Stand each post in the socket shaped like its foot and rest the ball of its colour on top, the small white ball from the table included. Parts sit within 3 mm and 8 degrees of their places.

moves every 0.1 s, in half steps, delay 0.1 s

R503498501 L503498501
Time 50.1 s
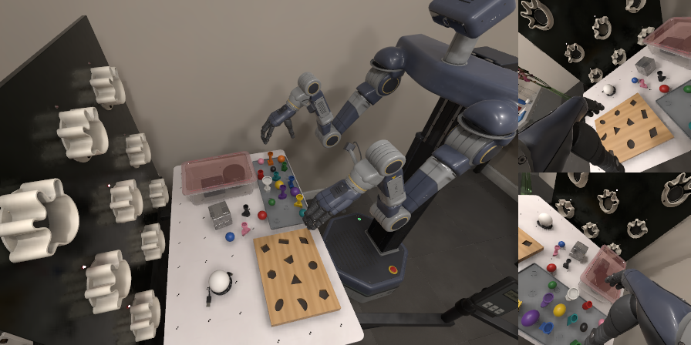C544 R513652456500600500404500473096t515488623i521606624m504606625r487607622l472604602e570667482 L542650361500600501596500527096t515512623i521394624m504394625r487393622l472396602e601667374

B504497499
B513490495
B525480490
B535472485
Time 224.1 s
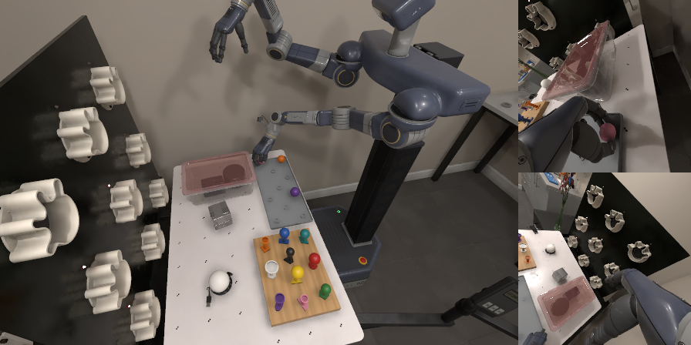C544 R472576476501600500426500433096t515488623i521606624m504606625r487607622l472604602e515587530 L492711489500600500570500571030t515477625i524432625m506431626r490460566l479461560e580640473

L503486497t501492498l501500497
L503462495t501491498i499505499m500505499r500500497e510480512
L505436484r500500497l501499497e523472520
L511420461i500505499r500500497e539466526
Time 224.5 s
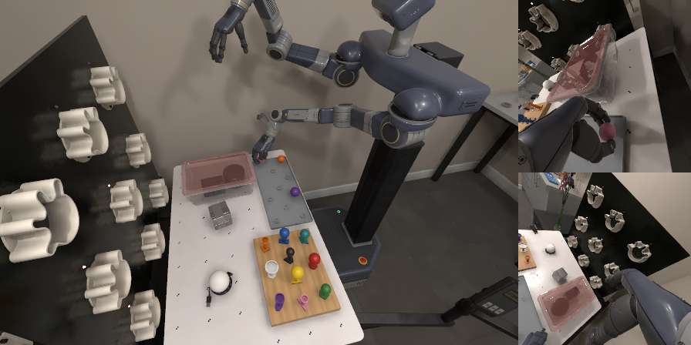C544 R472576476501600500426500433096t515488623i521606624m504606625r487607622l472604602e515587530 L492706488500600501570500571029t515475624i523432625m506432625r490460563l479461557e582638475

L516418438t500492499r500500497l500500498
L518428423r500500497l500500498
L520442410
L522452401m500504499r500499498l500499498e528480510
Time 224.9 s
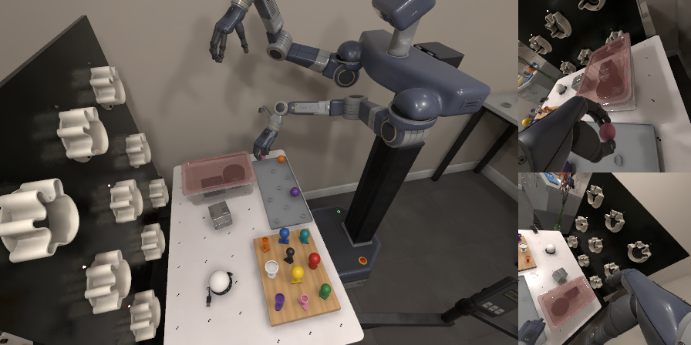C544 R472576476501600500426500433096t515488623i521606624m504606625r487607622l472604602e515587530 L495690474500600501570500571029t515476624i524433625m506432625r490460559l479460554e591632480

L523460399e522476510
L525466398e515478508
L527470397t500493498i499503499m500503499r499499499l500499499e506484505
L526472396e497484503
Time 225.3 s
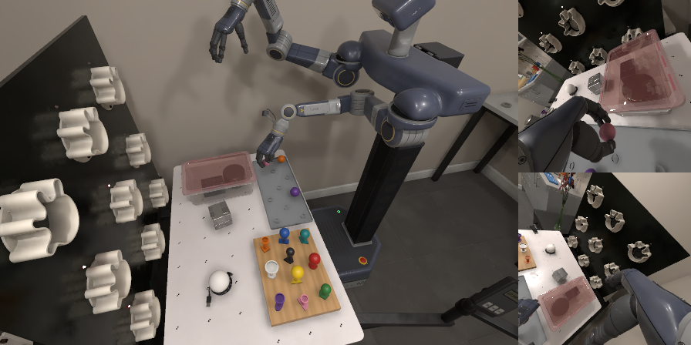C544 R472576476501600500426500433096t515488623i521606624m504606625r487607622l472604602e515587530 L500682452500600501570499571029t515476624i524433625m506432625r491459558l479460552e597627482

L526476394r499498500l500499500e486482502
L523480392t501492499m500504499r500499500e478478503
L523484392i500504500r500499499e464478499
L525486392l500500499
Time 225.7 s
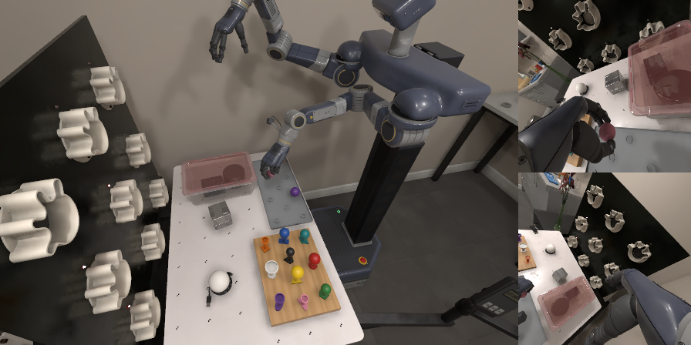C544 R472576476501600500426500433096t515488623i521606624m504606625r487607622l472604602e515587530 L505677429500600501570500571029t515476624i524432625m506432625r490458557l478458552e595623483

L525488392r500499499
L528490393
L529492392t500494499i499503499m500503499r500500501l501500501e431492480
L528494393t500496499i499502499m500502499r500501502l501501502e422496472
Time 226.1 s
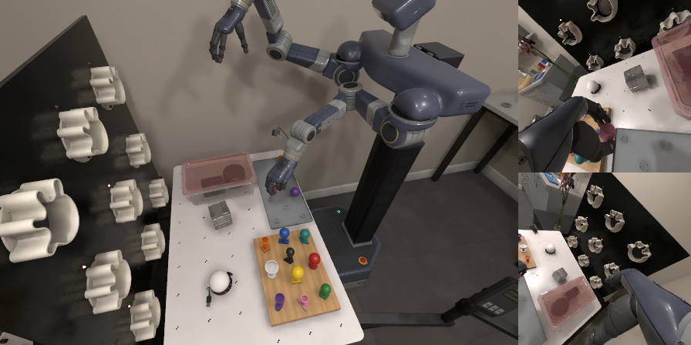C544 R472576476501600500426500433096t515488623i521606624m504606625r487607622l472604602e515587530 L510675406500600501570500571029t515476624i524432626m507432625r490457556l478458551e584620481

L525496392t500497499r500501503e415508461
L525498392m500501500r500501503l500501503e412516452
L525500392t501493498i500503499m500503499e408516439
L526504394t501491498i500504499r500500499l500499500
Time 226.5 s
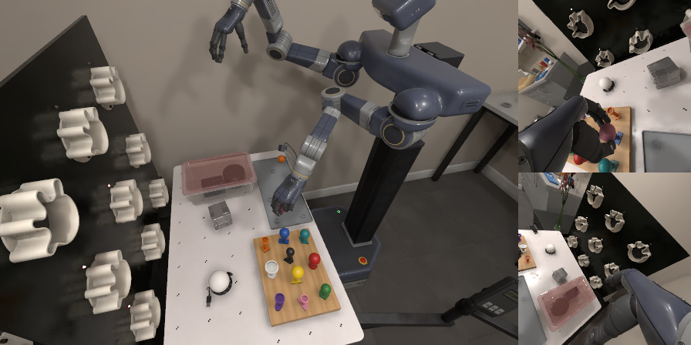C544 R472576476501600500426500433096t515488623i521606624m504606625r487607622l472604602e515587531 L515674383500600501570500571030t515476624i524432625m507432625r490458560l478460554e566621473

L526506394m500504499r500499498l500499498
L526506394r500499497
L526508394l500499498e427516401
L526510394r500499498e436512396
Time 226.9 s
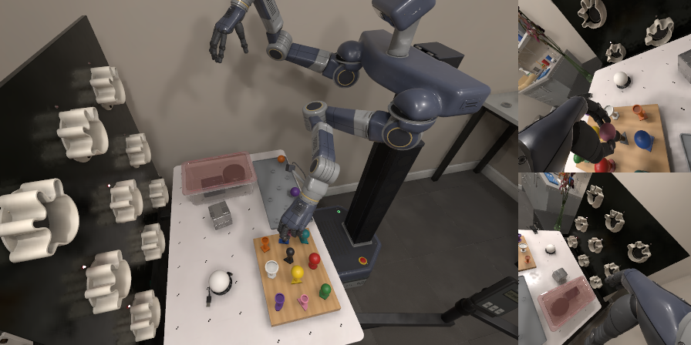C544 R472576476501600500426500433096t515488623i521606624m504606625r487607622l472604602e516587531 L520676360500600501570499571029t515476624i524432625m507432625r490458558l478459553e547626455

L526514394e449518388
L524518396e462520390
L525522398e473518391
L523528399e482518395
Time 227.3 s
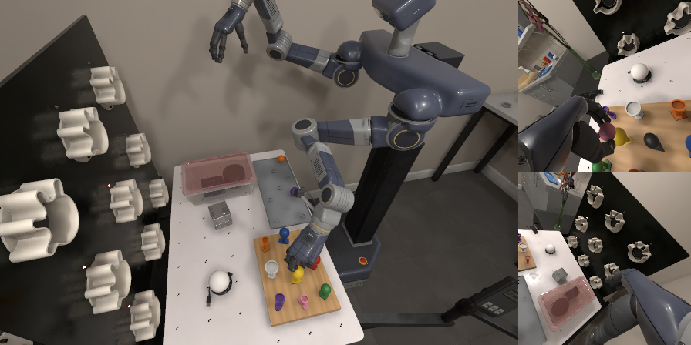C544 R472576476500600500426500433096t515488623i521606624m504606625r487607622l472604602e515587531 L524679337500600501570499571029t515476624i524432625m507432625r490457556l478458551e536629431

L521536412e494522408
L517544434e502522432
L513546460
L506540486
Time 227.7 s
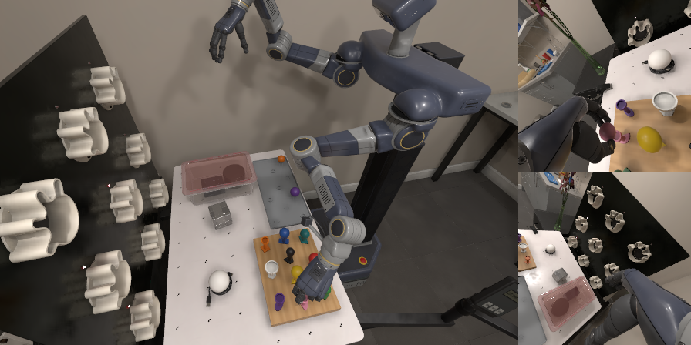C544 R472576476501600500426500433096t515488623i521606624m504606625r487607622l472604602e515587531 L528688319500600501570499571029t515476624i524432625m507432625r490457556l478458551e533633411

L502526499
L501512504
L501504502
L501502502
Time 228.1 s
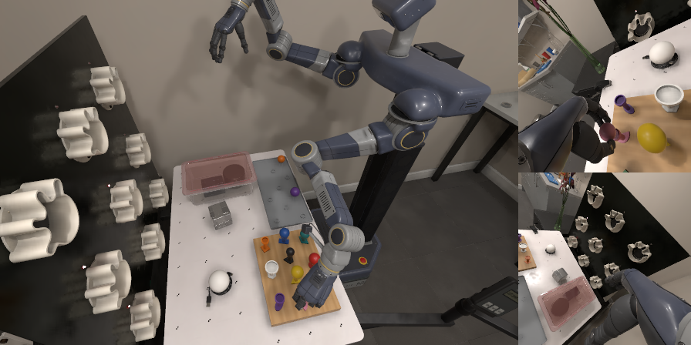C544 R472576476501600500426500433096t515488623i521606624m504606625r487607622l472604602e516587531 L528693318500600501570500571029t515476624i524432625m507432625r490457556l478458551e535637409

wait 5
L501498502
hold
hold
hold
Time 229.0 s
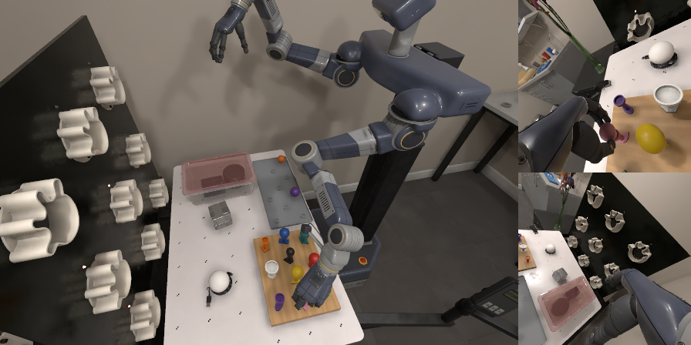C544 R472576476501600500426500433096t515488623i521606624m504606625r487607622l472604602e516587531 L528694319500600500570500571029t515476624i524432625m507432625r490457556l478458551e535637410

L503500501
L503506501
L503510501
L501510502
L501506502
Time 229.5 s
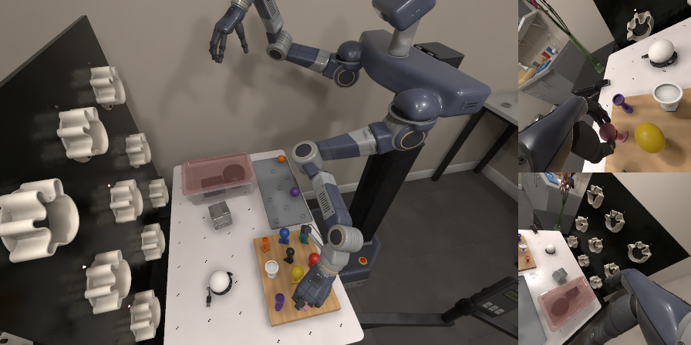C544 R472576476501600500426500433096t515488623i521606624m504606625r487607622l472604602e516587531 L528695319500600500570500571029t515476624i524432625m507432625r490457556l478458551e535638410

L503504501
hold
hold
hold
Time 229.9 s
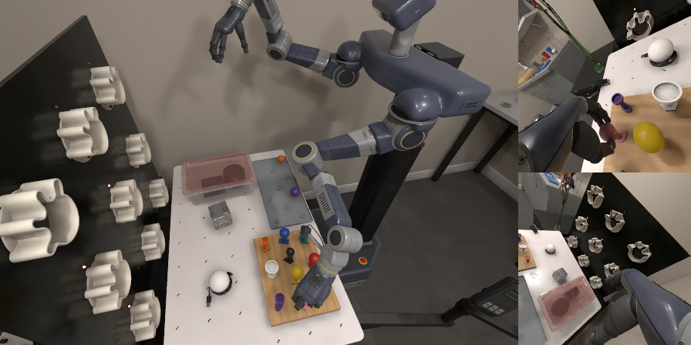C544 R472576476501600500426500433096t515488623i521606624m504606625r487607622l472604602e516587531 L528696319500600500570500571029t515476624i524432625m507432625r490457556l478458551e535639410

Le507516502
Le523546506
L502498499e535568506
Le543572503
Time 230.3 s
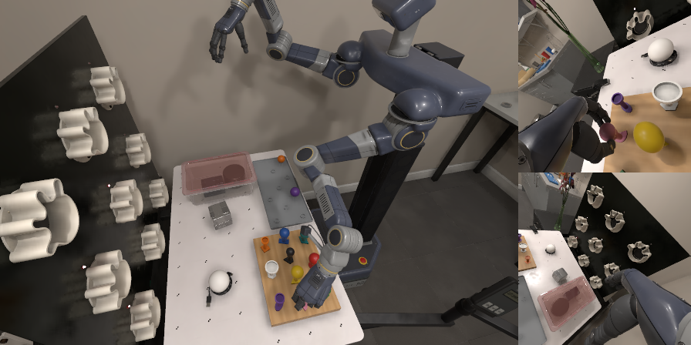C544 R472576476501600500426500433096t515488623i521606624m504606625r487607622l472604602e515587531 L528696319500600500570500571029t515476624i524432625m507432625r490457556l478458551e537643411

Le547570498
Le551564495
Le551560490
Le553554488
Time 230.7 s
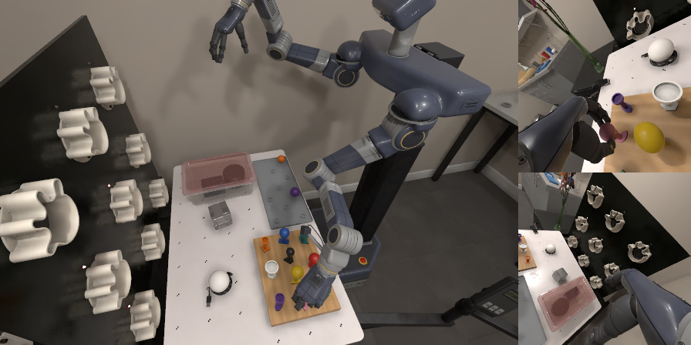C544 R472576476501600500426500433096t515488623i521606624m504606625r487607622l472604602e515587531 L528696319500600500570500571029t515476624i524432625m507432625r490457556l478458551e548658411

Le554550485
Le553544482
L503500501t501495499i499502499m500502499e543532484
L503500501t500499500i500501500m500501500e523516493
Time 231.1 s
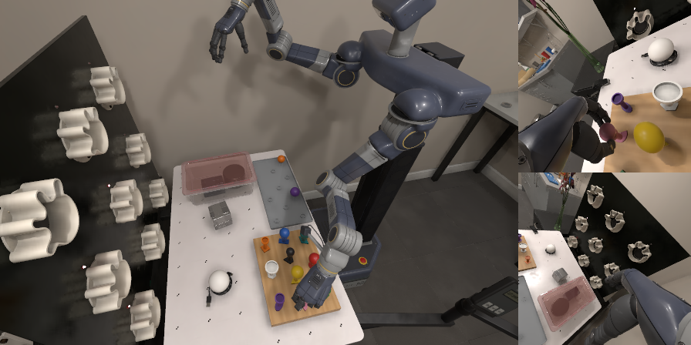C544 R472576476501600500426500433096t515488623i521606624m504606625r487607622l472604602e515587531 L528696319500600500570500571029t515476624i524432625m507432625r490457556l478458551e559669407

L501500502t500501500i500499500m500499500
Lt500503500i500497500m500497500
L503494501t500504500i500496500m500496500
L503484501t500507500i500492500m500491500r500501502l500501501
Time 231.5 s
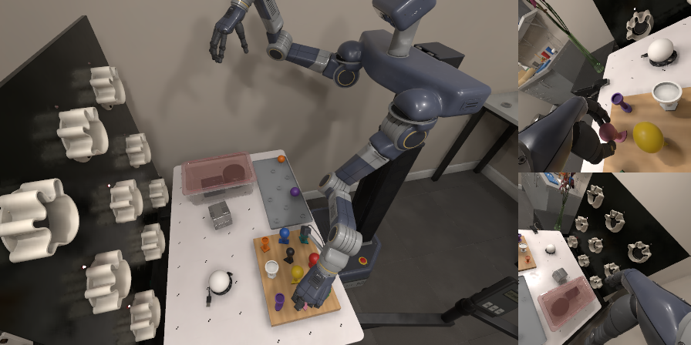C544 R472576476501600500426500433096t515488623i521606624m504606625r487607622l472604602e515587531 L528696319500600501570500571033t515478624i524430625m507430625r490457556l478458551e562671406

L503468510t500510500i500489500m500489500r500502503l500502503
L503450529r500503504l501502505
L502440554r500501506
L501446579r500501505l500499503
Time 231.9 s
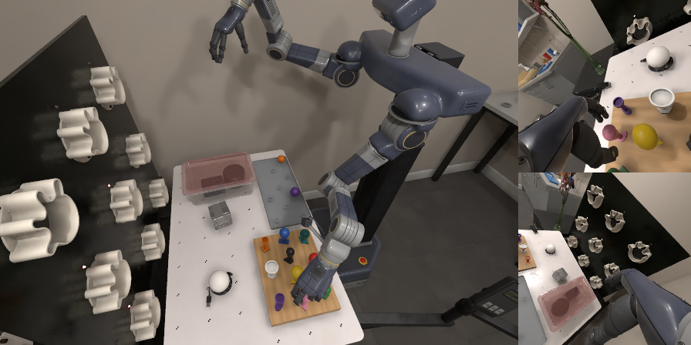C544 R472576476501600500426501433096t515488623i521606624m504606625r487607622l472604602e515587531 L528688323500600500570500571054t515488624i524419625m507419626r490460560l478460555e561671407

L503458597r500500504l500500502e523514556
L504468608
L505476611r500500502
L505482611l500500501
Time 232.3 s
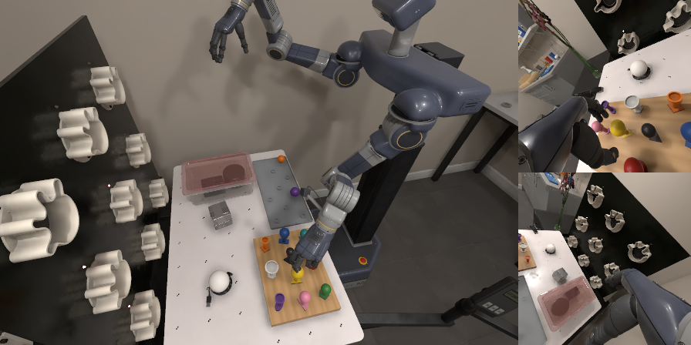C544 R472576476501600500426501433096t515488623i521606624m504606625r487607622l472604602e515587531 L528679344499600500570501571056t515489624i524418625m507418625r490460565l478460558e567674418

L505486611
L505490611e575520531
L505494611l501501501e577518518
L505498611e578518501
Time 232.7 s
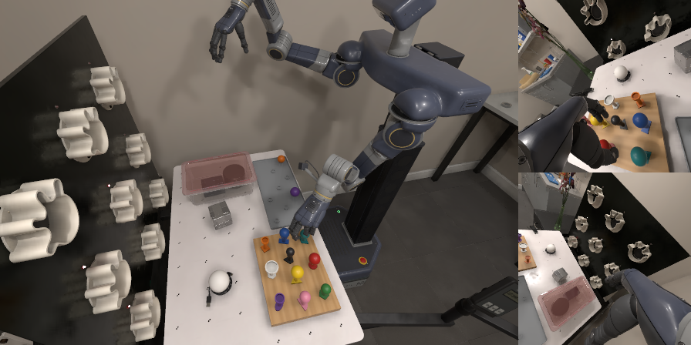C544 R472576476501600500426501433096t515488623i521606624m504606625r487607622l472604602e515587531 L529676368499600500570501571056t515489624i524418625m507418625r490460566l478460559e583679426

L505504611e572516488
L505506611e557512482
L505510611e542508481
L505514610
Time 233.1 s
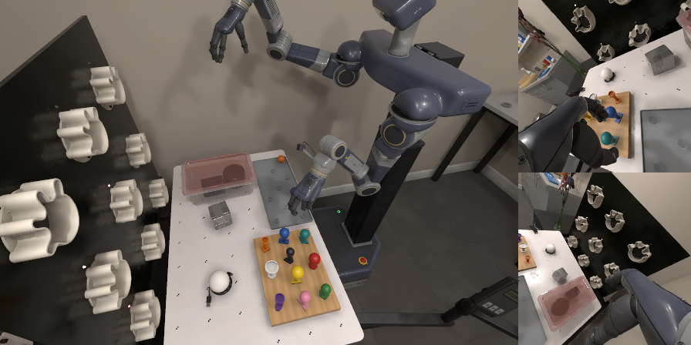C544 R472576476501600500426501433096t515488623i521606624m504606625r487607622l472604602e515587531 L530677393499600500570501571056t515489624i524418625m507418625r490460566l479461560e599683423

L503518610502500499500
L503524610
L502532608
L503540604
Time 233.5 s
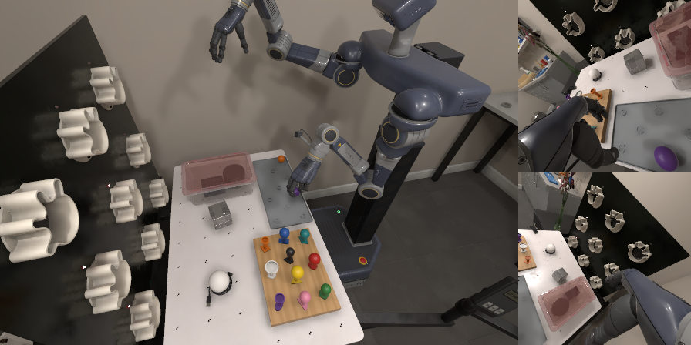C544 R472576476501600500426500433096t515488623i521606624m504606625r487607622l472604602e515587530 L531682416499600500570501572056t515489624i524418625m507418625r490460566l479461560e604684420

L504548589
L506556565
L504556539
L503544518
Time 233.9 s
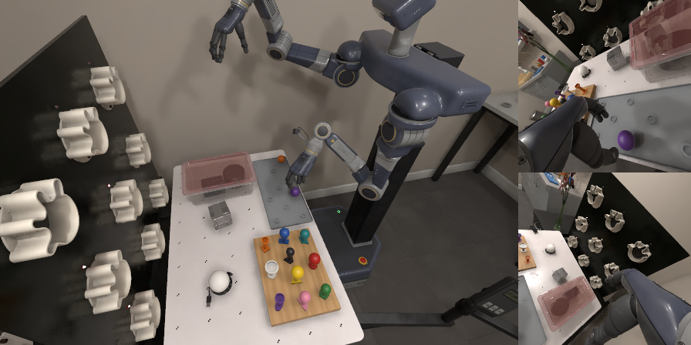C544 R472576476501600500426500433096t515488623i521606624m504606625r487607622l472604602e515587530 L531693434500600500570500572056t515489624i524418625m507418625r490460566l479461560e606684419

L502530506
L502516499
L501506497
hold
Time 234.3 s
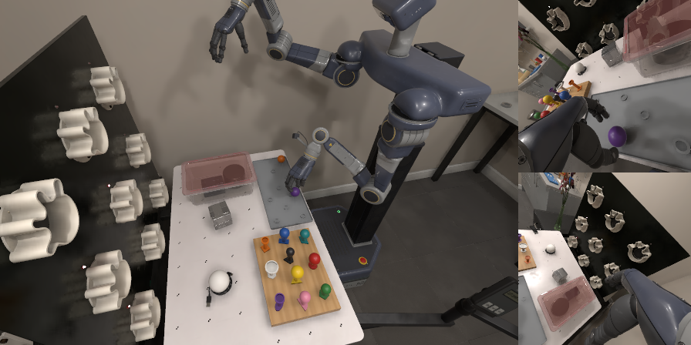C544 R472576476501600500426500433096t515488623i521606624m504606625r487607622l472604602e515587531 L531698435500600500570500571056t515489624i524418625m507418625r490460566l479461560e607684414

L502500499
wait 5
L501500497
hold
hold
hold
L504520499
L504542499
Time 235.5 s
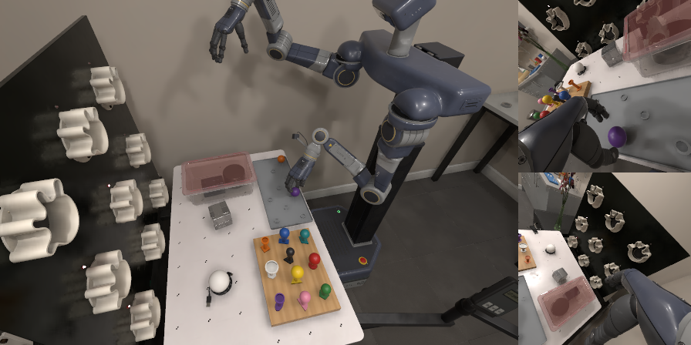C544 R472576476501600500426500433096t515488623i521606624m504606625r487607622l472604602e515587531 L531699435500600501570500571056t515489624i524418625m507418625r490460566l479461560e607684414

L503546497
L503538497
L502526499
L502514499
